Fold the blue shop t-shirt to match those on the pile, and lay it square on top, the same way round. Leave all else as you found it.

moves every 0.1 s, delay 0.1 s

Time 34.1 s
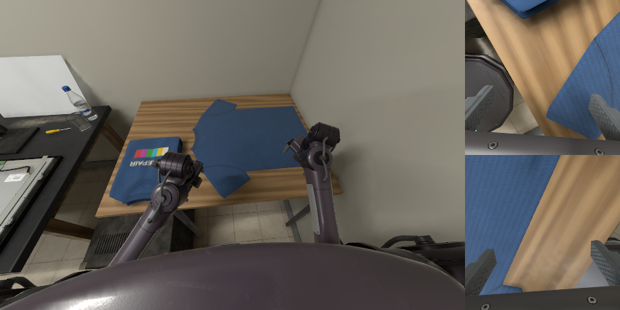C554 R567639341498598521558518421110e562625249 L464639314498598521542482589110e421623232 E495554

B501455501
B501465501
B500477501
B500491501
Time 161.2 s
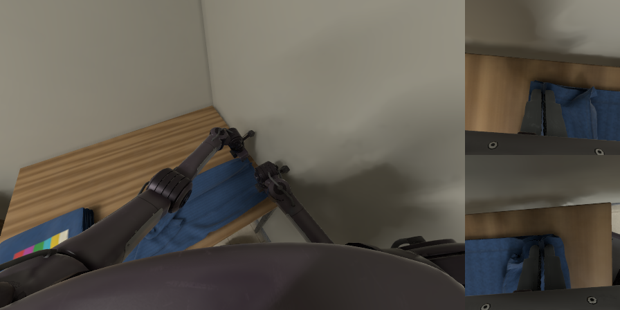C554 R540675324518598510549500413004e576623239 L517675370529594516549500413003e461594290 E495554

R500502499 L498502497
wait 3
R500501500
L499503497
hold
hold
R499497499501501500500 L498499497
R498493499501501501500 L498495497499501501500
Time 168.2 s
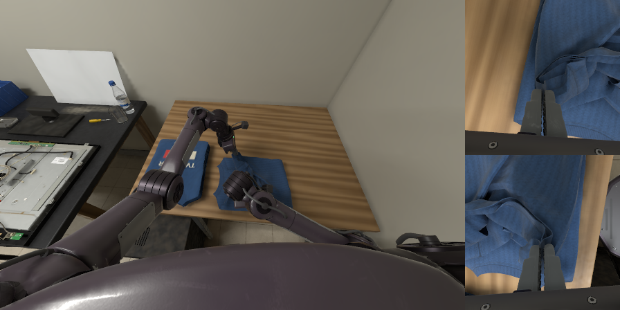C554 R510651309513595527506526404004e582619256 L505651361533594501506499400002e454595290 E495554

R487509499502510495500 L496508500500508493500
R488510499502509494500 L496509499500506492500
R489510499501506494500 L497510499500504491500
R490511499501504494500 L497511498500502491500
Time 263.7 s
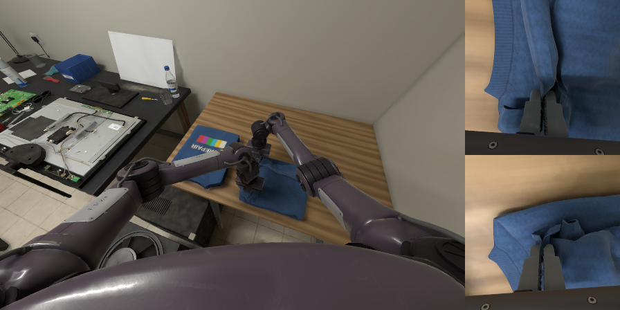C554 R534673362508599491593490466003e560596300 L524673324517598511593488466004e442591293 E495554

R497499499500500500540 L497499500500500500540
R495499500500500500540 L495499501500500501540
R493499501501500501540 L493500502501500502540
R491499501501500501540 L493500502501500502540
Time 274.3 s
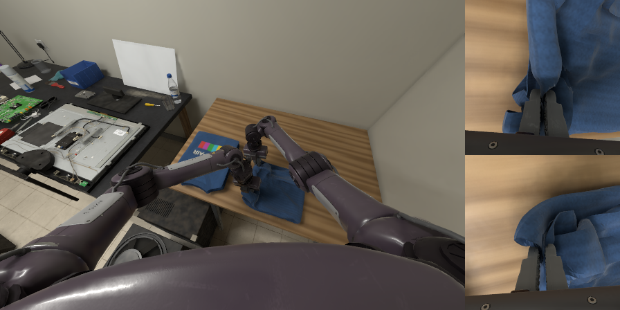C554 R535678361521597487591476466007e554593302 L524677325528596506591476466005e438594291 E495554

R500496498 L499497499
R500490498e498489502 L499490499e501491501
R499482498e498480502 L499482499e502482501
R499477498e498476502 L499478499e502478500
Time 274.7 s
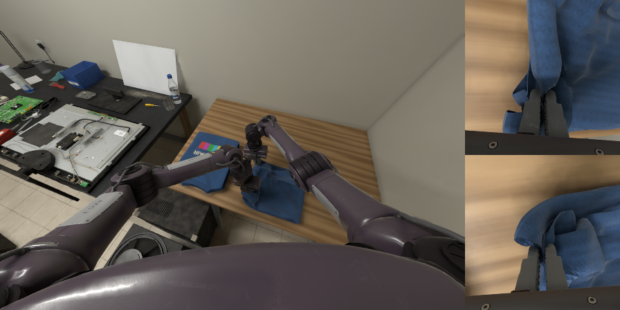C554 R535677361521597487591476466007e554594302 L524676325528596506591476466005e438595291 E495554

R499479497e498477501 L499481498e502479500
R500485497e498483501 L499486498e502485500
hold
R500498498
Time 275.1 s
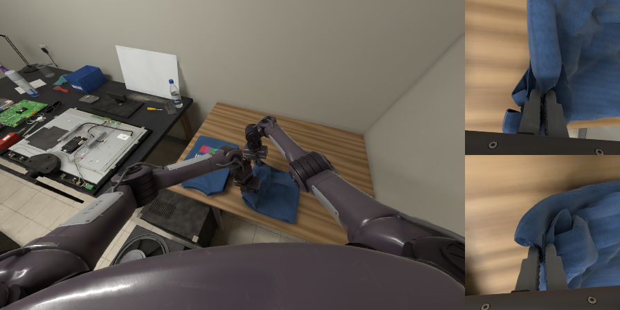C554 R535678361521597487591476466007e554594302 L524677325527596506591476466005e438594291 E495554

hold
hold
hold
hold
Re496490506
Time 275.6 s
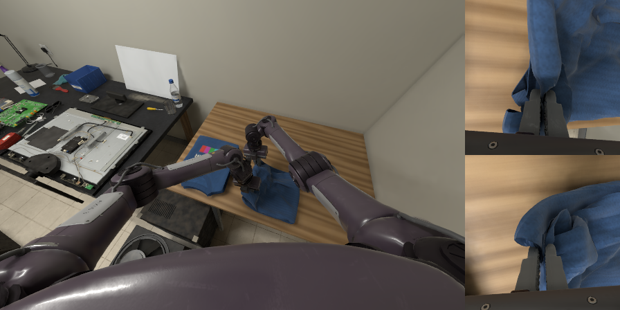C554 R535678361521597487591476466007e554593302 L524677325527596506591476466005e438594291 E495554

Re495485510
R499498498500500500500e493484510
Re492485508
Re491485507
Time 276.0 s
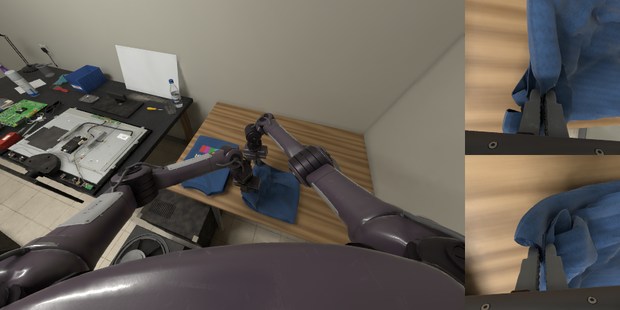C554 R535678361521597487591476466007e553589304 L524677325527596506591476466005e438594291 E495554

R500498497e490486507
Re489488506
R501495498500501503500 L499496499501500500500
R501491498501502507500 L498492500503501500500
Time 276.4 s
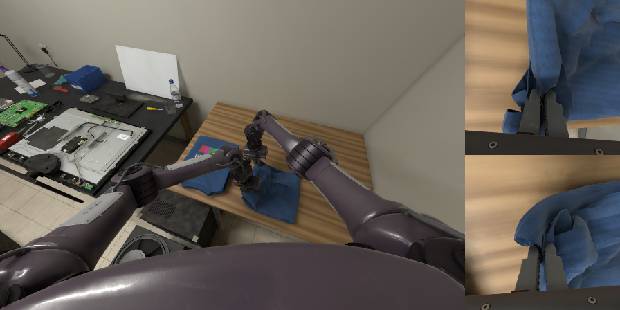C554 R535678361521597487591476466007e551585307 L524677325527596506591476466005e438594291 E495554

R503490496501502508500 L498491500503502500500
R503489498502502507500e521502498 L499492499503502500500
R501490499503502507500e521490504 L499492499503501500500
R501490497502503508500e525487504 L498491500504501500500
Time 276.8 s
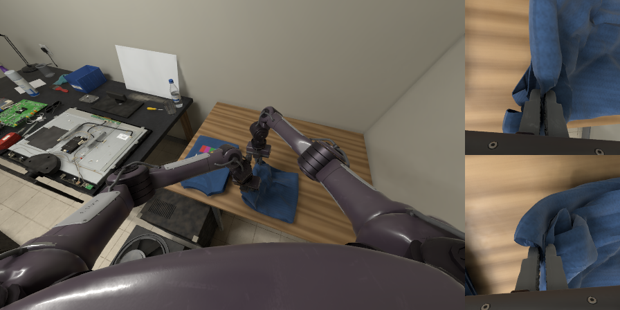C554 R535674361510599488592486463007e561587305 L523674325528596510590478463005e436593291 E495554

R503488495501504510500 L497488500505502500500
R504486496502504513500 L497486500505503501500
R504485497503504514500 L497485500506504501500
R504485497503504513500 L497485500506504501500
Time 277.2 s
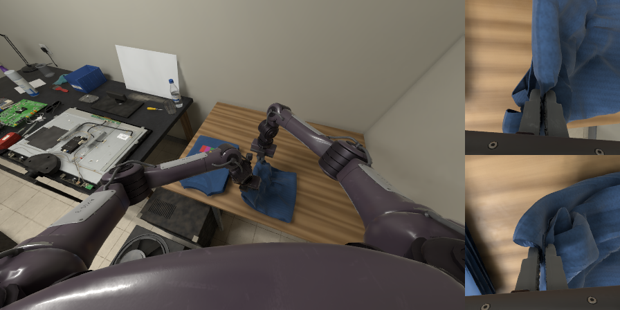C554 R537670361495599492591501458007e576585304 L523669326527595516589481459005e434592291 E495554

R504484497504504513500 L496485501506504501500
R503483498504505513500 L496484501506504501500
R504482498505505513500 L496483501506505502500
R504481497505505513500 L496483501506506503500
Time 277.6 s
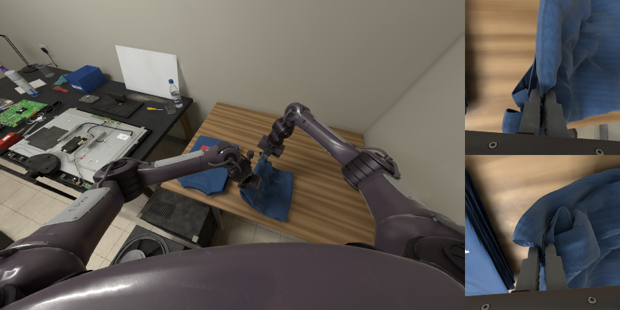C554 R538663360475597498586521453007e589587297 L521663327527594523587487453005e430589292 E495554

R505481497505506512500 L496482502506506504500e500487507
R505481497505506511500 L496482502506506505500
R504481496505506509500 L496482502505507506500
R504481496505507509500 L495482502505508507500
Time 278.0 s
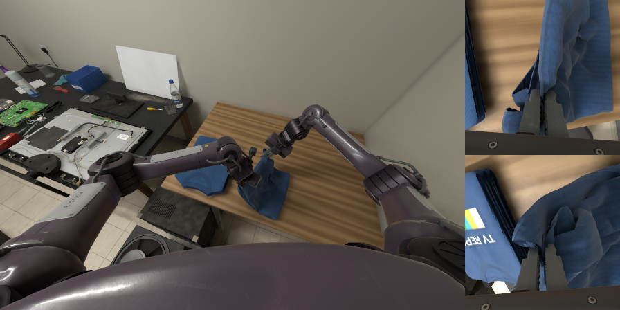C554 R541655360458591508576540449007e600589287 L520655328524593529583496444005e429585295 E495554

R505481496505507509500 L495480503506508508500
R505481496505508508500 L495480503506508508500
R505480496505509507500 L495481503506509507500e505481509
R505480495505509507500 L495481504506509506500e503474510
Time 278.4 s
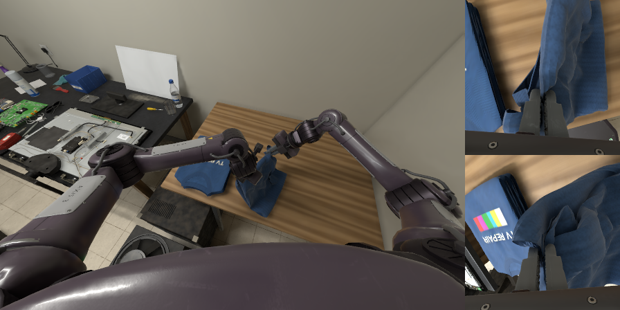C554 R543648359450585518566551445007e609589277 L519648330518592533576508436005e432579298 E495554

R504480495506509507500 L495480504506510506500e503471510
R504481495507509507500e517491476 L496480504507510506500e504470509
R504481494506509507500 L496481504507510506500e504470507
R504481494506509506500 L496481504506509506500e504470506
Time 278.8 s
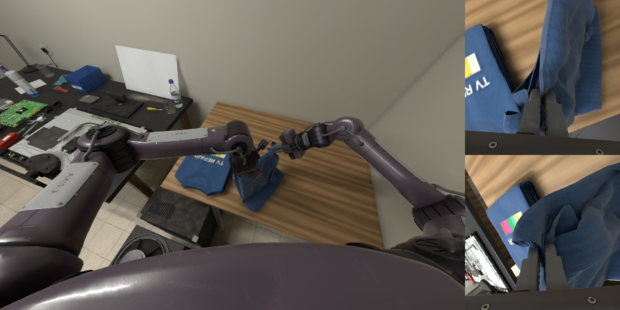C554 R545639357445576534551563441007e617586266 L517639332515590541563523426005e433567302 E495554

R504482494507509505500 L496482504507509505500e501474504
R503482495507509505500 L496483505507509504500
R502482495507509505500 L496483506507509504500
R501484496507509504500 L495483506507509505500
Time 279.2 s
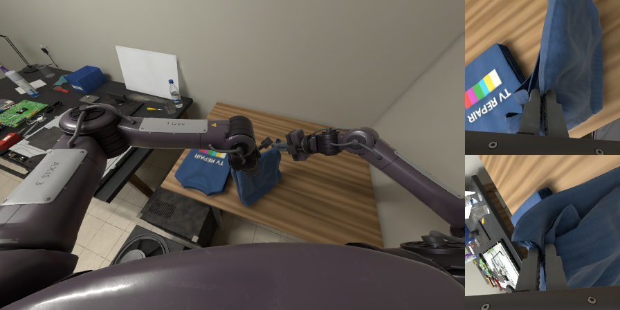C554 R547632355444569547539571442006e623579256 L515632335514587547552534422005e433556304 E495554

R501484497507509503500 L495484506507508505500
R500484497506508503500 L495485506508508504500
R498485497506508503500 L494486507508507505500
R496486498505508502500 L492486508508507505500
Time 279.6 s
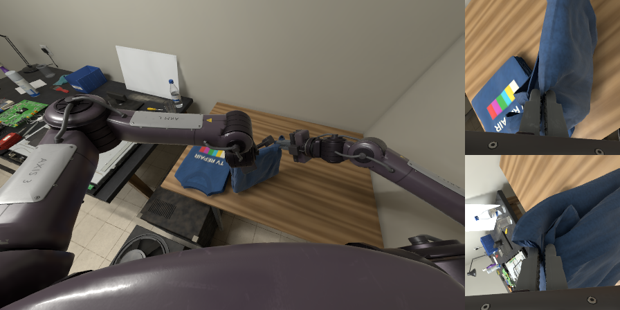C554 R548625354449560562526579445006e627572250 L514625338515582555537547420005e431552304 E495554

R495486499504508501500 L492486507509506505500
R495487499504508501500e497512495 L491487508509506504500
R495488499504508501500e495518494 L491488508508506504500
R494489500503508501500e493520498 L491488508508505504500
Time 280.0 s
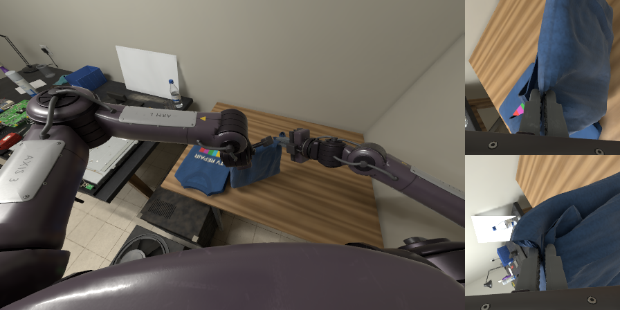C554 R547619354455554571518583448006e628572248 L511619342515576564526559424005e428548304 E495554

R494488500503507500500e491521500 L492488507509504504500
R494489500502506500500e491522500 L492490507508504504500
R494491500502507500500e490522502 L492491507508504504500
R494491500502506500500e490521502 L492491507507503503500
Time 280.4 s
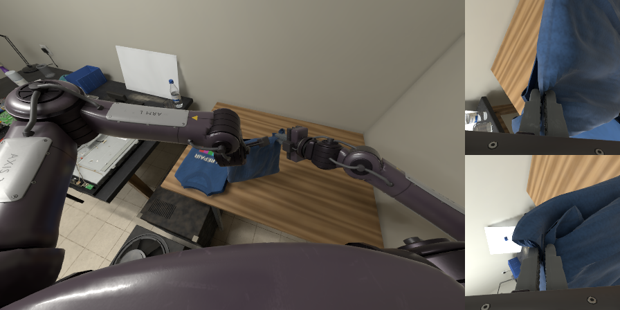C554 R545614355463551577512585449006e625580246 L507615346515569571517569430005e425544303 E495554

R494491500502506500500e489520502 L492492506507503502500
R494492500502505500500e488520503 L493492505506503502500e488501497
R494493499501504500500e488519503 L493493504506503502500e490501497
R496495499501503500500e491513502 L495495503
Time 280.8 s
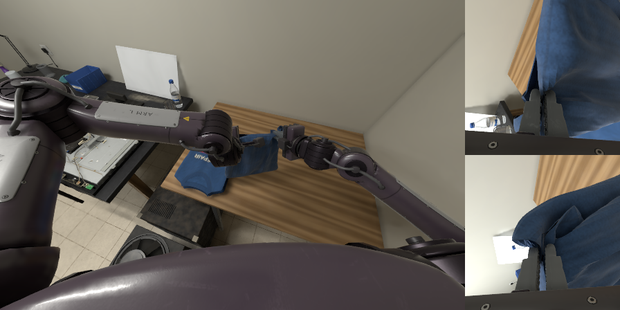C554 R542611356470550582508586450006e621589247 L505611350516562577511576436005e421543301 E495554

R499497499501502500500e495506502 L498497501502501501500
Re498502501
R500499498 L500499498501500500500
hold
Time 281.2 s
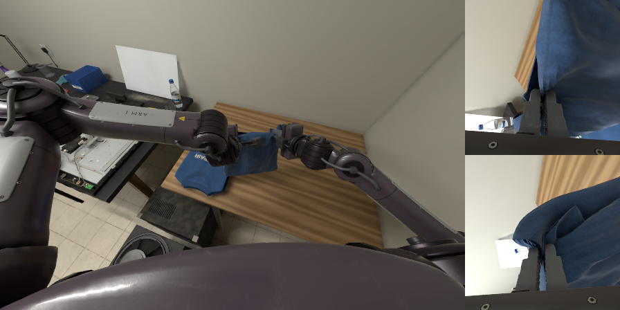C554 R542610356473549583507587451006e619592247 L504610351517559579508579439005e420543301 E495554

L498499498
hold
hold
R498499500 L498499498
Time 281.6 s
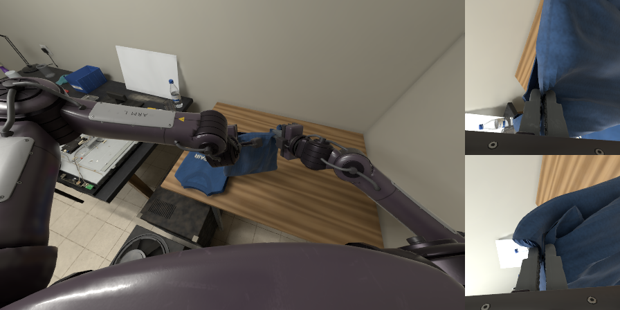C554 R541610356473549583507587451006e619592247 L504610351517559579508579439005e420543301 E495554

hold
hold
hold
hold
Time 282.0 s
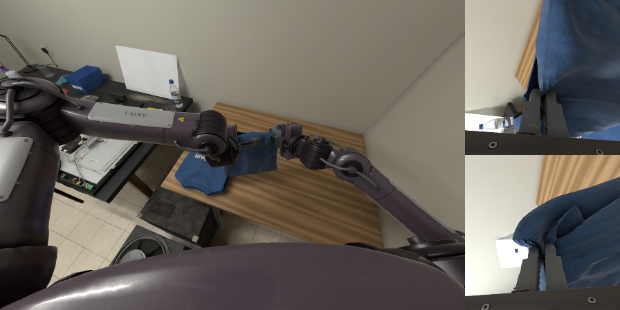C554 R541610356473549583507587451006e618592247 L503610351517559579508579439005e419543301 E495554

hold
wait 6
R496498503500502500500e491511506 L494497504501501500500
R491496507500503500500e484522510 L490496510502502501500
R487495509501504500500e477527511 L487496513502503501500
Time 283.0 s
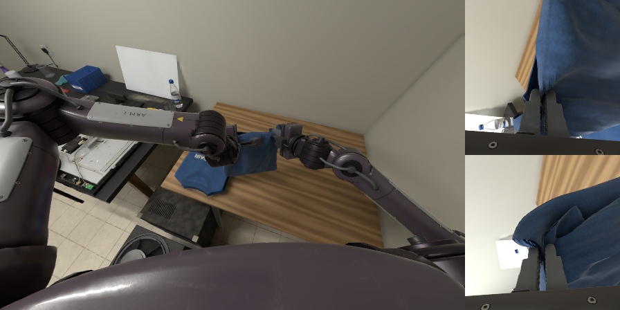C554 R541610356473549583507587451006e617594248 L503610351517559579508579439005e418542300 E495554

R486495509501504500500e474528510 L485496514502504500500
R486496510501504500500e472526511 L484496516502504500500
R485495511501505500500e472523513 L485496516503504500500
R485495512501505500500e475517516 L485495518503504501500
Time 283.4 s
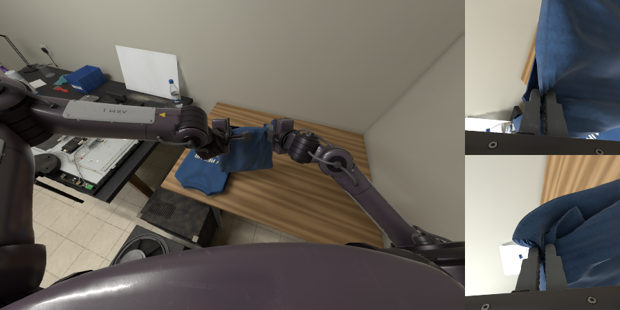C554 R536609361478549584504587451006e607605252 L498609358520557579505580441005e410539296 E495554

R484495514501505500500e482507521 L483495520503504501500
R483496515501505500500e489499527 L482495522503504500500
R483496515501506500500 L482495522503505500500
R483496516502506500500 L482496523503505500500
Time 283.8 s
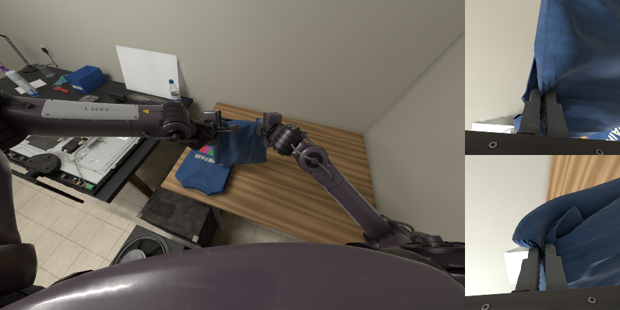C554 R528607368485548586501587451006e599609261 L490607368525554580500583444005e404537292 E495554

R482495517502505500500 L482495524503505500500
R483496518501505500500 L483496524503505500500
R483496518501506501500 L483496524504505500500
R483497518501506501500 L483497525503504500500e499503500
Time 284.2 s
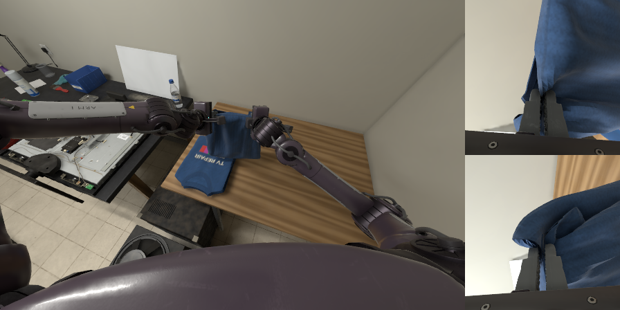C554 R522606375492547588497588453006e595605275 L484606378530551580497585447005e399538289 E495554

R483498518502505500500 L484498525503504500500e502502502
R484498518502504500500 L485498525503505500500
R485498519501504500500 L485498524503505500500
R485498519501505500500 L486499524502504500500
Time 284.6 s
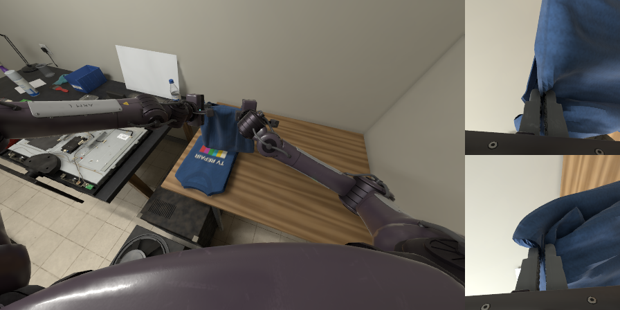C554 R514606385500545589493589455006e588600288 L476605391537548580493587452005e399539288 E495554

R486498518501505500500 L487500524502504500500
R487499518501504500500e478492516 L487499524502504500500
R488500518501503500500e478493514 L488499522502503500500
R489500517501503500500e477494512 L490499521502503500500
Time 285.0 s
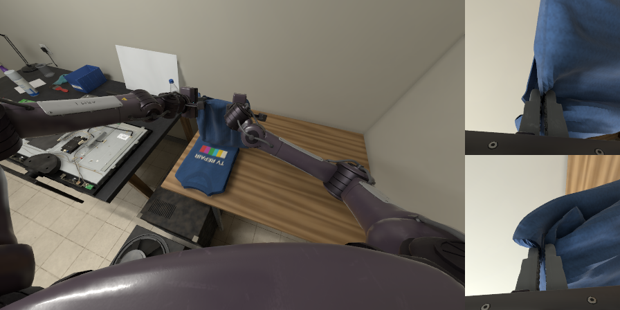C554 R508605393505545589491589456006e578596296 L471606401542546579490588454005e401542290 E495554

R490500516501503501500e477495510 L491500521502503500500
R491500516501503501500 L492500520502503500500
R492500515501503500500 L492499519502502499500
R492500514501502500500 L493500517502502500500
